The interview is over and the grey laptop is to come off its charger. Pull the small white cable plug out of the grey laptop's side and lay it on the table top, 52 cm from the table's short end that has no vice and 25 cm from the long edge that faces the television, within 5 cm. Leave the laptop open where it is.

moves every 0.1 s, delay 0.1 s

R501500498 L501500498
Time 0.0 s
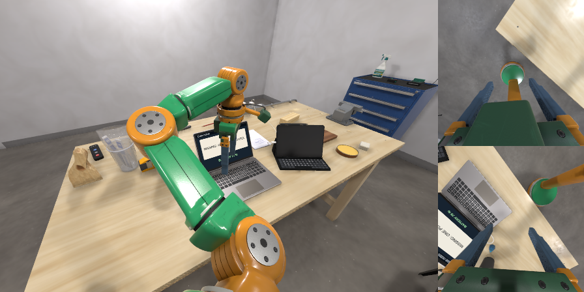C535 R507582343501600499470500405080e473535308 L433581249499600500529500596080e434534200

R500502502501498499500
R498509514502492495500
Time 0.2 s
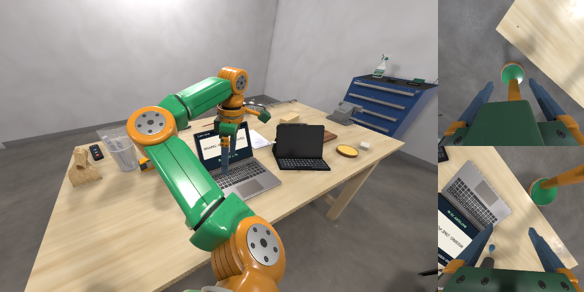C535 R507583344501600500471500404080e473535308 L433581249500600500529500596080e434534200

R492522533505482490500
R480539550508473488500
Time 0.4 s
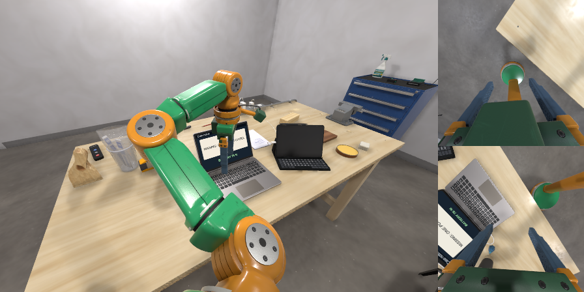C535 R506586349506600502479503402080e472537309 L433581249499600500529500596080e433534200

R465555556509467489500
R454567551509466493500
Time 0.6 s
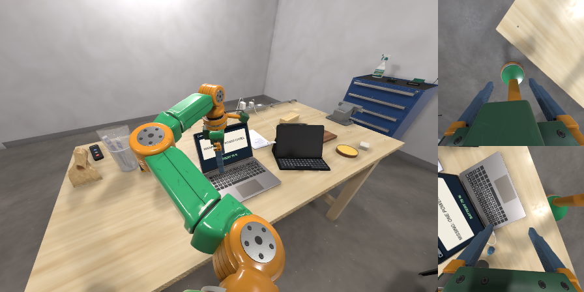C535 R498600364516598511509510401080e470548310 L433581249499600500529500596080e434534200

R450571536508469499500
R456563519507477504500
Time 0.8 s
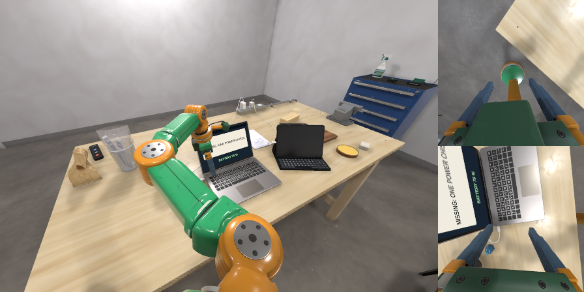C535 R490612371516597517528512405080e469553310 L433581249499600500529500596080e434534199

R469543507505486505500
R485520501503493504500
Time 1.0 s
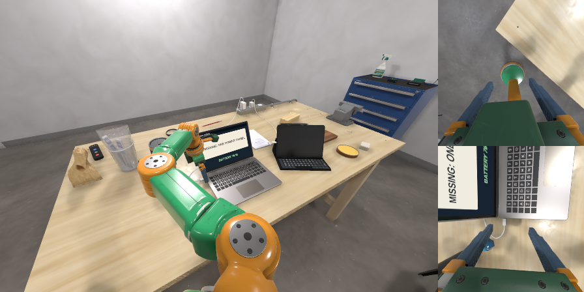C535 R481625374511597522541516410080e469560310 L434581249499600500530500596080e434534199

hold
R500500499 L501500499
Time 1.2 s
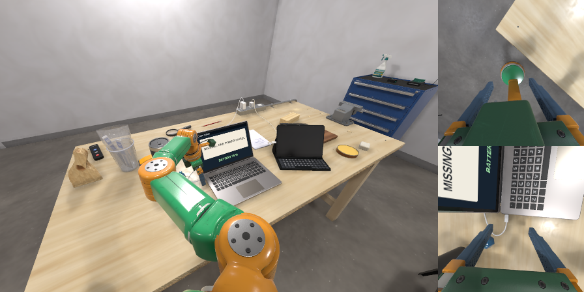C535 R479628375509597524544518412080e469563310 L434581249499600500529500596080e434534199

hold
R500500499
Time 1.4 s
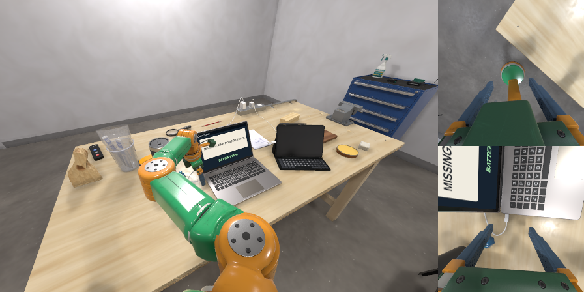C535 R479628375508597524544519412080e468563310 L433581249500600500529500596080e434534199

hold
hold
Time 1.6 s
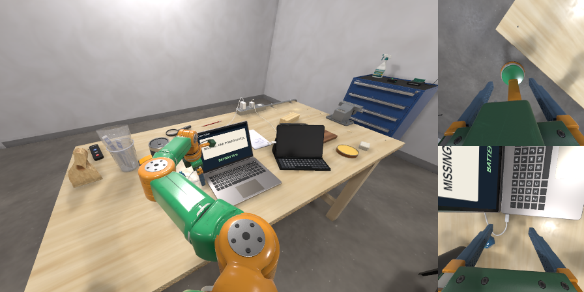C535 R479628375508597524544519412080e468563310 L433581249500600500529500596080e434534199

R501499497
hold
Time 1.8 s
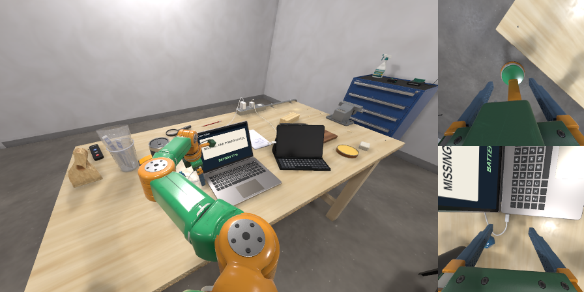C535 R479628375508597524544519412080e468563310 L433581249500600500529500596080e434534199

hold
R502500499500500500460
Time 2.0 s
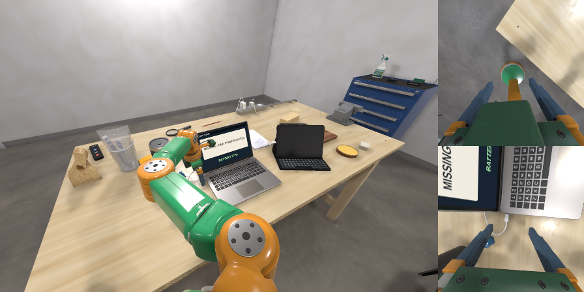C535 R478628375508597525544519412080e468563309 L433581249500600500529500596080e434534199

R502503502500500500460
R502507505500499500460
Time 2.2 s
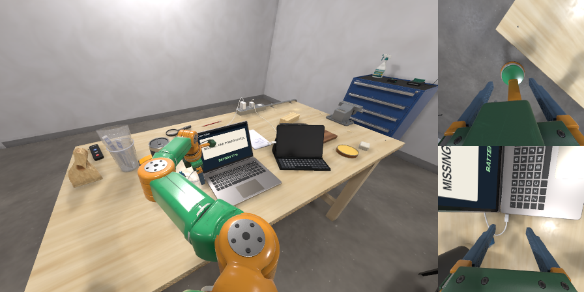C535 R479629375508597524544519412046e469564310 L433581249500600500529500596080e434534200

R502511509500499500476
R502514511
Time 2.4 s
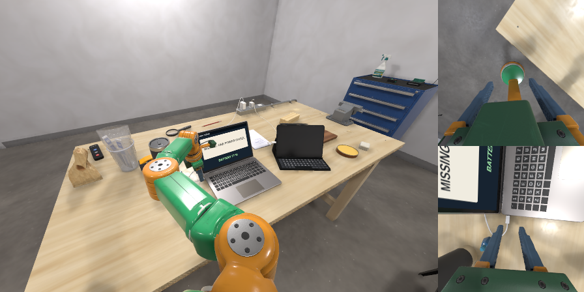C535 R479630377508597524545518412024e470564311 L433581249500600500529500596080e434534199

R502515509
R501515506501499501500
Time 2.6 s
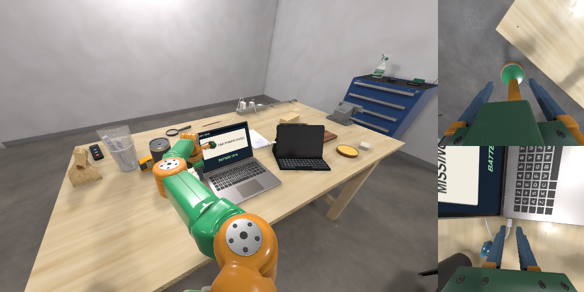C535 R479635380508597524545518412022e475567315 L433581249500600500529500596080e434534199

R501512503
R501509501
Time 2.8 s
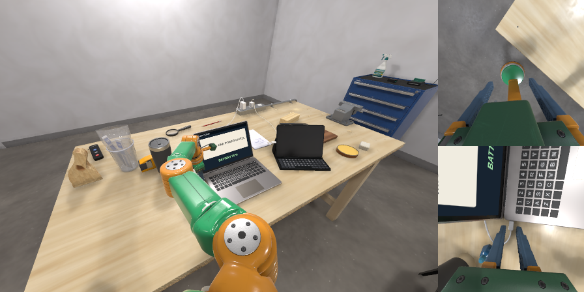C535 R479638381507597524545518413022e476568316 L433581249500600500529500596080e434534199

R501507500
R502505499
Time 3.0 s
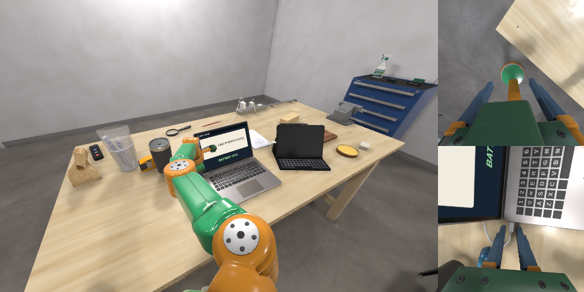C535 R479640381507597524546519413022e478570317 L433581249500600500529500596080e434534199

R501502498
hold
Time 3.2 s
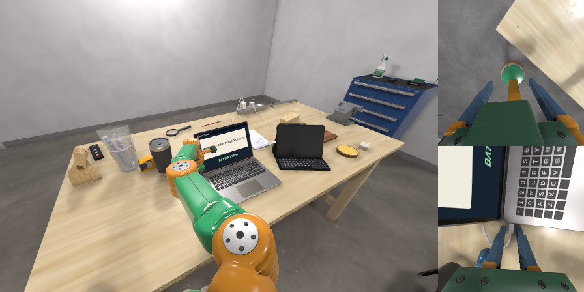C535 R480641382507597525545519413022e479571317 L433581249500600500529500596080e434534199

hold
R501500498500500500478
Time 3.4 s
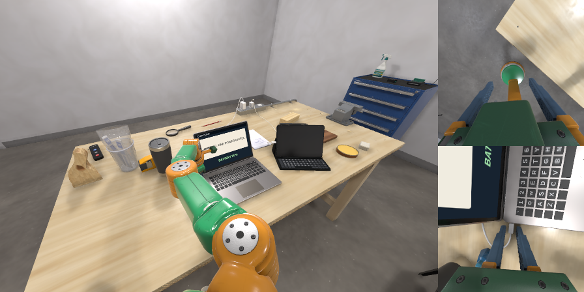C535 R479641382507597525545519413022e479571317 L433581249500600500529500596080e434534199

hold
hold
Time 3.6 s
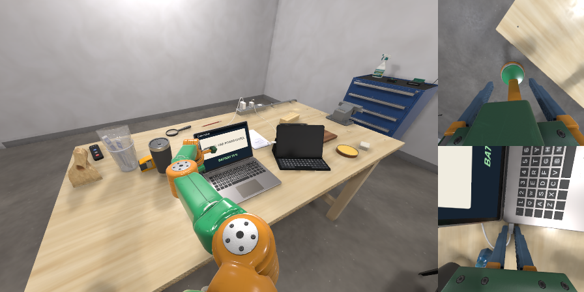C535 R479641382507597525546519413012e479571317 L433581249500600500529500596080e434534200

hold
R500500497
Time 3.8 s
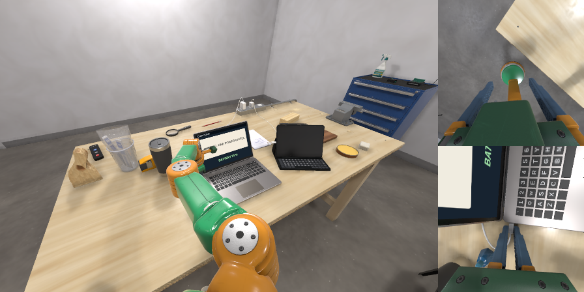C535 R479641382507597525546519413012e479571317 L433581249500600500529500596080e434534200

R498500496
R496499495
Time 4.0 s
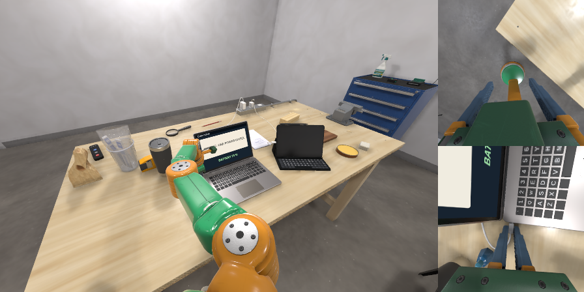C535 R479641381507597525545519413011e479571317 L433581249500600500529500596080e434534199

R495499494
R496499494
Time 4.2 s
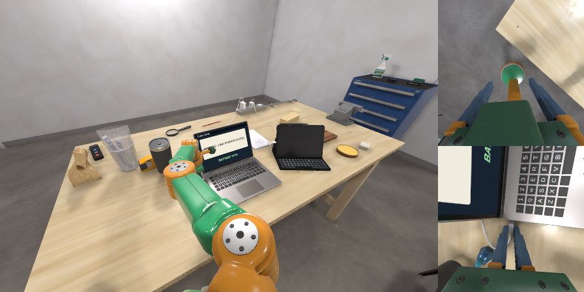C535 R478641381507597525545519413011e478571316 L433581249500600500529500596080e434534199

hold
hold
